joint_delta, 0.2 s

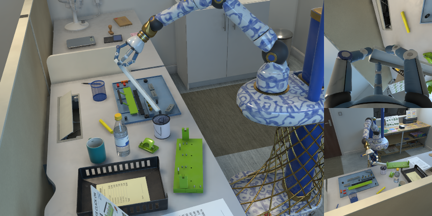R joints 43 43 16 77 -132 -28 -28, 716 -283 344, 77 9 -63, -48 72 -50, 41, tips 0 -24 145, 26 13 146, -27 17 146. Torso joints 593. Base. Camera 826 1358 1106, -15 -83 -54, -97 22 -6

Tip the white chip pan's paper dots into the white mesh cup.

R487448475590511558526485t499502499i476497490m525493489 B500500500
